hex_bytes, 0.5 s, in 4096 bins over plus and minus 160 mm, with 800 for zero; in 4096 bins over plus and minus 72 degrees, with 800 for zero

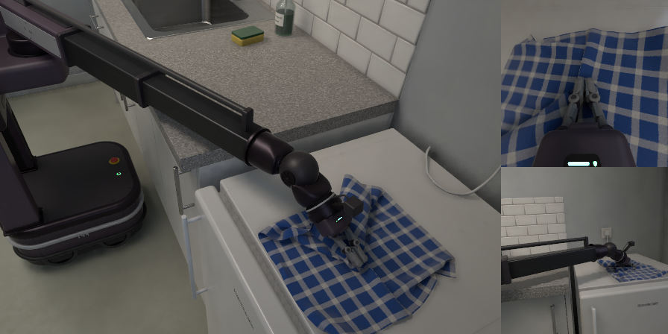R 214 600 427, 57 58 -59, -76 11 -64, 2. Camera 1473, 2 66 75, 100 -3 0

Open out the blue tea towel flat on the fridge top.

8247F87F2800800800F0E
